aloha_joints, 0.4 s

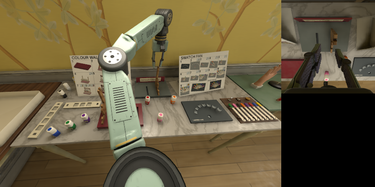R joints -28 113 85 61 71 105 135, 830 -53 233, -1 -1 -100, 14 -99 0, 34. Torso joints 617. Base. Camera 237 7 548, 70 6 -72, 9 -100 0
[-0.495, 1.970, 1.490, 1.070, 1.239, 1.829, 2.362, 0.29, 0.617, 0.000, 0.000, 0.000]

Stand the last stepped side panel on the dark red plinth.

[-0.365, 1.960, 1.535, 0.878, 1.285, 1.838, 2.435, 0.29, 0.617, 0.000, 0.000, 0.000]
